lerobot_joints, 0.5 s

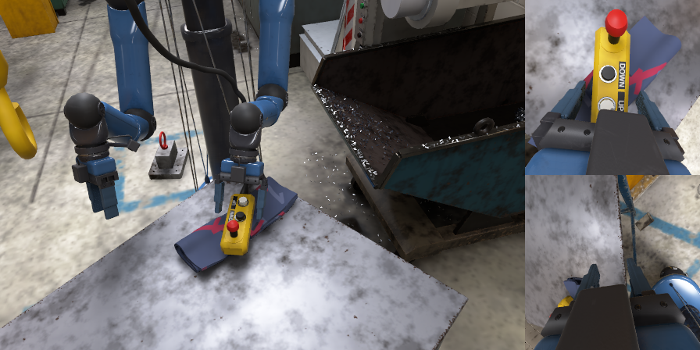R joints 13 26 111 0 -113 43, 594 -329 979, 39 -8 -92, -76 -58 -27, 52. L joints -24 22 98 2 -87 0, 611 -31 904, 48 -25 -84, -43 -90 3, 94. Torso joints 623. Camera 1293 -76 1623, -73 12 -67, 22 97 -6
{"right_j1.pos": 12.6, "right_j2.pos": 26.1, "right_j3.pos": 110.6, "right_j4.pos": 0.4, "right_j5.pos": -113.2, "right_j6.pos": 42.7, "right_grip.pos": 55, "left_j1.pos": -24.1, "left_j2.pos": 22.3, "left_j3.pos": 97.7, "left_j4.pos": 2.0, "left_j5.pos": -87.4, "left_j6.pos": -0.3, "left_grip.pos": 100, "t1.pos": 623.3}

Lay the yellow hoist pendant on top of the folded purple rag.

{"right_j1.pos": 12.5, "right_j2.pos": 26.1, "right_j3.pos": 110.6, "right_j4.pos": 0.4, "right_j5.pos": -113.3, "right_j6.pos": 42.7, "right_grip.pos": 55, "left_j1.pos": -16.5, "left_j2.pos": 26.5, "left_j3.pos": 101.6, "left_j4.pos": 16.4, "left_j5.pos": -96.9, "left_j6.pos": -0.7, "left_grip.pos": 100, "t1.pos": 623.3}
